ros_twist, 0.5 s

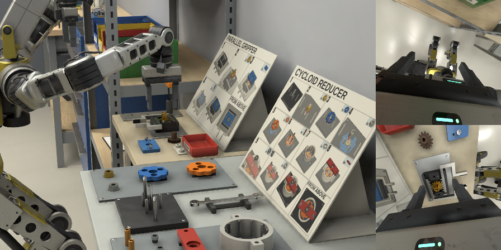R 426 -363 87, 0 0 -100, -99 12 0, 66. L 255 114 224, 0 0 -100, 0 -100 0, 110. Base. Camera -194 -2085 584, 36 89 -29, 92 -38 -1

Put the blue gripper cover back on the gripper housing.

right_twist: {linear: {x: -0.089, y: -0.124, z: -0.012}, angular: {x: 0.00, y: 0.00, z: -0.02}}
right_gripper: {position: 0.066}
left_twist: {linear: {x: 0.000, y: 0.000, z: 0.000}, angular: {x: 0.00, y: 0.00, z: 0.00}}
left_gripper: {position: 0.110}
cmd_vel: {linear: {x: 0.000, y: 0.000}, angular: {z: 0.000}}
